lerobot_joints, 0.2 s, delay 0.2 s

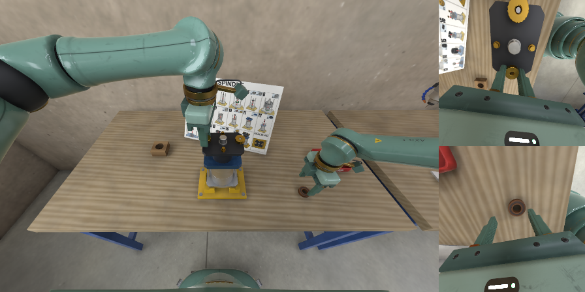R joints 105 63 -123 114 -120 75 -60, 423 -323 52, 0 0 -100, -100 -2 0, 66. L joints 110 19 -89 100 138 -113 21, 451 39 258, 0 0 -100, -99 13 0, 25. Torso joints 292. Base. Head 0 48. Camera 164 0 545, 67 0 -74, 0 -100 0
{"right_j1.pos": 105.2, "right_j2.pos": 62.8, "right_j3.pos": -123.0, "right_j4.pos": 113.6, "right_j5.pos": -120.0, "right_j6.pos": 75.1, "right_j7.pos": -59.9, "right_grip.pos": 60, "left_j1.pos": 110.3, "left_j2.pos": 19.4, "left_j3.pos": -89.4, "left_j4.pos": 99.9, "left_j5.pos": 138.1, "left_j6.pos": -113.2, "left_j7.pos": 20.7, "left_grip.pos": 23, "t1.pos": 291.6, "forward.pos": 0.0, "left.pos": 0.0, "turn_left.pos": 0.0, "pan.pos": 0.1, "tilt.pos": 48.0}

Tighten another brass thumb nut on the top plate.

{"right_j1.pos": 105.2, "right_j2.pos": 62.8, "right_j3.pos": -123.0, "right_j4.pos": 113.7, "right_j5.pos": -120.1, "right_j6.pos": 75.1, "right_j7.pos": -59.9, "right_grip.pos": 60, "left_j1.pos": 101.2, "left_j2.pos": 18.5, "left_j3.pos": -78.6, "left_j4.pos": 99.7, "left_j5.pos": 139.2, "left_j6.pos": -127.1, "left_j7.pos": -21.9, "left_grip.pos": 0, "t1.pos": 291.8, "forward.pos": 0.0, "left.pos": 0.1, "turn_left.pos": 0.0, "pan.pos": 0.1, "tilt.pos": 48.0}
